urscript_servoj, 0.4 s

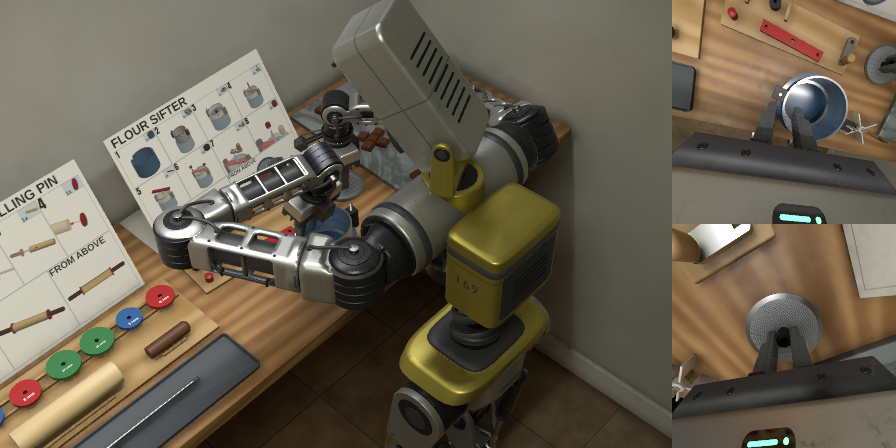R joints 56 30 -64 79 -120 92 -31, 502 -175 19, 0 0 -100, 96 -29 0, 18. L joints 90 31 -92 132 -108 93 103, 343 74 167, 31 1 -95, 3 -100 0, 23. Torso joints 477. Base. Camera -673 900 1475, 53 -47 -71, -71 -71 -6
servoj([0.9821, 0.5223, -1.1134, 1.3826, -2.0895, 1.6006, -0.5454]) # right
rq_move(213) # right
servoj([1.5790, 0.5415, -1.5990, 2.3071, -1.8849, 1.6159, 1.7970]) # left
rq_move(202) # left
set_torso([0.477])
set_base([0.000, 0.000, 0.0000])

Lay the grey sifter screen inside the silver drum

servoj([0.9809, 0.5216, -1.1143, 1.3813, -2.0908, 1.5989, -0.5456]) # right
rq_move(255) # right
servoj([1.5849, 0.6925, -1.5890, 2.2977, -1.8803, 1.4757, 1.3507]) # left
rq_move(158) # left
set_torso([0.479])
set_base([0.000, 0.000, 0.0002])
